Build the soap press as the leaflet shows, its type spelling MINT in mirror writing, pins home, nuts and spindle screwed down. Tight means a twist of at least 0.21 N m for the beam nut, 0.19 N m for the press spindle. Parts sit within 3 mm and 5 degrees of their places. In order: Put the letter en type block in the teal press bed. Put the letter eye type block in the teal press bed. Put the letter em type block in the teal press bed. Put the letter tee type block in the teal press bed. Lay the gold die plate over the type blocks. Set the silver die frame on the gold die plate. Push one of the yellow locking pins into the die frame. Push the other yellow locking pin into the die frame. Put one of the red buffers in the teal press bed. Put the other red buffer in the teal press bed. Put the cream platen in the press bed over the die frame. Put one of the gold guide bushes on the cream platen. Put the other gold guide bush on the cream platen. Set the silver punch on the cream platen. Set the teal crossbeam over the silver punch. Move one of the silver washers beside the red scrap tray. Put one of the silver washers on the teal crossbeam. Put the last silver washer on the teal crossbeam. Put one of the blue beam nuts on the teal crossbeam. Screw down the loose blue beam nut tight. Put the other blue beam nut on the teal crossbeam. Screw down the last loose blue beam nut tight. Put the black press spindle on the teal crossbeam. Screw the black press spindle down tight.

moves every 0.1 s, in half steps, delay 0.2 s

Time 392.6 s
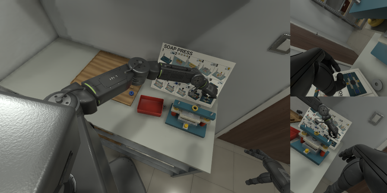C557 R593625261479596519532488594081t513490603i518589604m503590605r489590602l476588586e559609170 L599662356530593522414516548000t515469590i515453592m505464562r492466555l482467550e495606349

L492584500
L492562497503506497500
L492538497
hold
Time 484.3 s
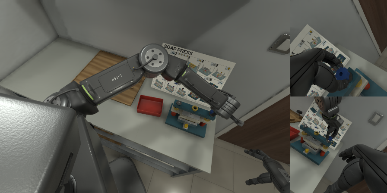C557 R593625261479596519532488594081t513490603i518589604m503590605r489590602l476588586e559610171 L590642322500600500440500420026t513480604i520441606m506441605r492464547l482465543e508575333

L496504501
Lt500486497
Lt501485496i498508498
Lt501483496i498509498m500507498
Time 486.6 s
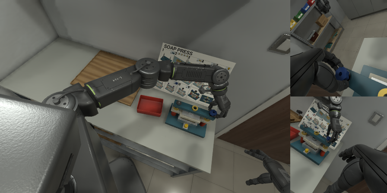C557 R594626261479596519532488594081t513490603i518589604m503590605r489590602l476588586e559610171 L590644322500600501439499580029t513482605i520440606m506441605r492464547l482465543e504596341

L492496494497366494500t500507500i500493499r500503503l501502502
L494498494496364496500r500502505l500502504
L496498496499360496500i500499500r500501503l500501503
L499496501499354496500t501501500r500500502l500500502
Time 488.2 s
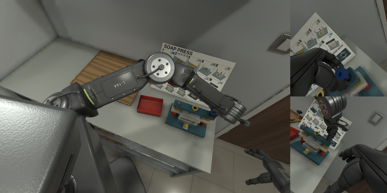C557 R593625261479596519532488594081t513490603i518589604m503590605r489590602l476588586e559610171 L590644323499600500453500412028t513483605i520442606m506442606r492466556l482467550e511575327

L496496498497650497500t500480494i498514497m500510497l501500498
L494496500497644497500m501511497r500500498
L496496501499640496500i498514496r500500498l500500498
L497496503499638496500
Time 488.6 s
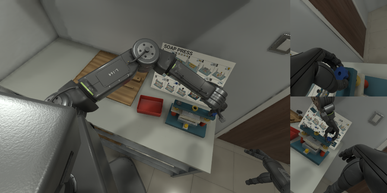C557 R593625261479596519532488594081t513490603i518589604m503590605r489590602l476588586e559610171 L590645322498600500404498472025t513479604i520442606m504442605r492466553l483467548e501579344

L497496503497638497500r500500498l500500498
L497498503496642498500e552572439
L496498501494628497500t501488497i498508498m500507498
L496498498493586496500t499498500i500502500m500501500r500500501l500500501
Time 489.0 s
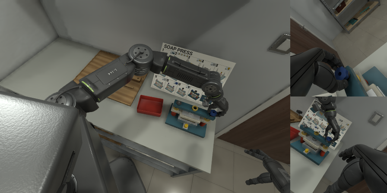C557 R593625261479596519532488594081t513490603i518589604m503590605r489590602l476588586e559610170 L590644322498600503410497544025t513480604i521442606m506442605r492467551l483467546e498590348

L494498500494526497500t498501500i500499500m500499500
L494498500499456499500t497501500m500498500e472484535
L493498501499404499500t498501500i500498500m500497500
L493498498499376499500t499502500i500498500m500497500
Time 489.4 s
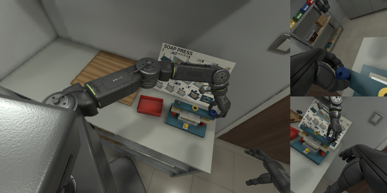C557 R594625261479596519532488594081t513490603i518589604m503590605r489590602l476588586e559610171 L590644322500600501444499583028t514482605i521441606m506442606r492467551l482467546e505596340

L492498497496366496500t500506500i499493500m500493500r500500501l500500501e468406528
L493498493496366496500t500507500i499491499m500493500r500500502e495396491
L494498494496368496500t500505500i499494499l500500501e515404464
L496498496497364497500i499499500r500500502l500500501
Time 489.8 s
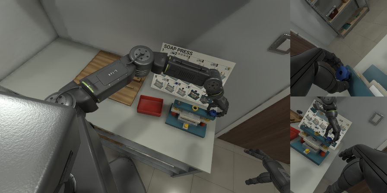C557 R593625261479596519532488594081t513490603i518589604m503590605r489590602l476588586e559610171 L590644323498600503408497540035t512484605i521437606m506437606r492467551l482467546e498587348

L499498501499358496500l500500501e542474440
L500496503502352496500i500501500r499500502l500500501e555516433
L500494503503348497500l500500503e564526414
L499496501503346497500l500500501e572528390
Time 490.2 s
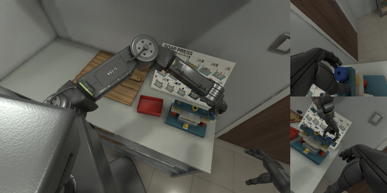C557 R593625261479596519532488594081t513490603i518589604m503590605r489590602l476588586e559610171 L589645322498600499405498469045t512489605i520432606m506432606r492467553l482467547e501574342

L494498500503350500500t500498500i500502500m500502500r500499501l500500502e573520365
L493498496503386500500t500493500i500507500m500508500e558516381
L493496493503438500500t500488500i500512500m500513500e531508426
L494494497503510500500t500488500i500512500m500512500e499492499
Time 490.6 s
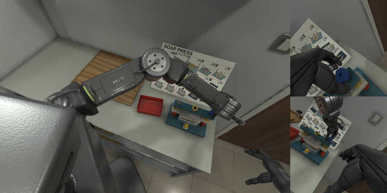C557 R593625261479596519532488594081t513490603i518589604m503590605r489590602l476588586e559610171 L590645323500600499456499410044t512489605i520433605m506433606r491467555l482467549e511578328

L494496500500572500500t500496500i500505500m500506500
L494498500499616501500t501497499i499502499m500504498e448492605
L496498498499638501500t501487496i499505498m499506497r500500498l501500498e433510621
L497498497499648499500t501479494i499509498m499508496
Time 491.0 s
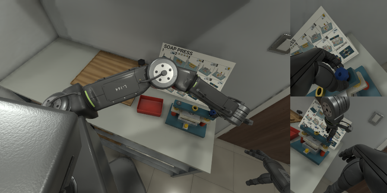C557 R593625261479596519532488594081t513490603i518589604m503590605r489590602l476588586e559610171 L590644323500600500468500405028t512483605i520442606m506442607r492466556l482467550e513576323

L497496497499652499500t501478493i499511497m499510496r500500497l501500498
L496496498500650497500t500478494i499512497l501500498
L496496498499644496500t500479494m500511496r500500498
L497496500499640496500r500500498l500500498
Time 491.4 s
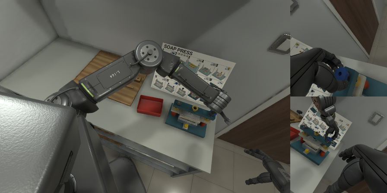C557 R593625261479596519532488594081t513490603i518589604m503590605r489590602l476588586e559610171 L590645322498600500412498453025t513480604i520442605m504443605r492466554l483467549e503578341

L496496501497638497500t501480494r500500498l500500498
L497496503497640497500
L499498501496642498500r500500498l500500498e552572439
L497498500494626497500t500488497i498507498m501507498r500500499l500500499
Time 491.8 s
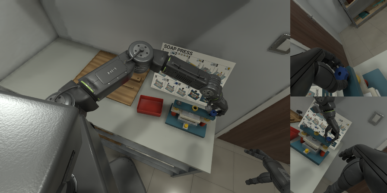C557 R593625261479596519532488594081t513490603i518589604m503590605r489590602l476588586e559610171 L590645322498600502404497527025t512480604i521442605m504443605r492466551l482467546e498587349

L494498497493586496500t499498500i500501500m500501500r500500501l500500501
L494498497493544496500t498501500i500499500m500499500
Lt498501500i500499500m499498500
Lt498501500i500498500m500497500
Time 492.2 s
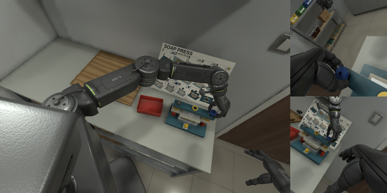C557 R593625261479596519532488594081t513490603i518589604m503590605r489590602l476588586e559611171 L590645322499600502441498581026t514481605i521441606m505443606r492466550l482467545e505596340

Lt499502500i500498500m500497500
Lt500506500i500494500m500493500r500500501l500500501
L496498498t500507500i499493500m501493500r500500502
L496498498500498500500t500505500r500500503l500500501
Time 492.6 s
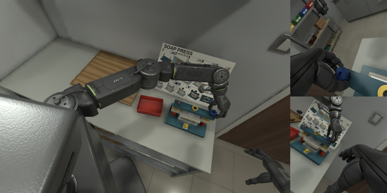C557 R593625261479596519532488594081t513490603i518589604m503590605r489590602l476588586e559611171 L590644322500600500447500585031t512483605i521439606m504440606r492466551l482467546e506596339

Lr500500502l500500501
Lr500500502l500500501
Ll500500501
L496498501500502500500l500500501
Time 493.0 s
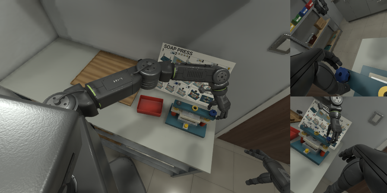C557 R593625261479596519532488594081t513490603i518589604m503590605r489590602l476588586e559611171 L590644322500600500446500584044t512489605i520432606m505433606r492466554l482467547e506596339

L496498501500504500500l501500502
L496498501500488500500
L496498501501444501500e464480546
L494496503503402500500
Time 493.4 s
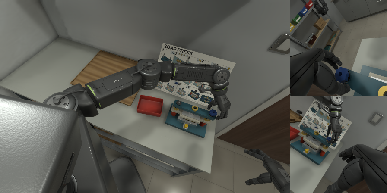C557 R593625261479596519532488594081t513490603i518589604m503590605r489590602l476588586e559611171 L590644322500600500447500585044t512489605i520432606m505433606r492466555l482467549e506596338

L493496501499376499500
L492496497499370496500e467410532
L492496494496368496500
L493498496496368496500e509420478
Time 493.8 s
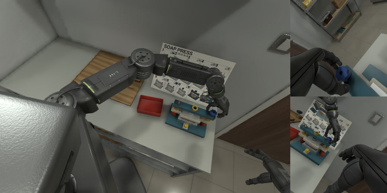C557 R593625261479596519532488594081t513490603i518589604m503590605r489590602l476588586e559610171 L590644323498600503413497550044t512489605i520432606m505433606r492466555l483467550e500591347

L496496496497364494500
L497494500499358496500
L500492503502350496500e555496428
L500494503503346497500e569512407
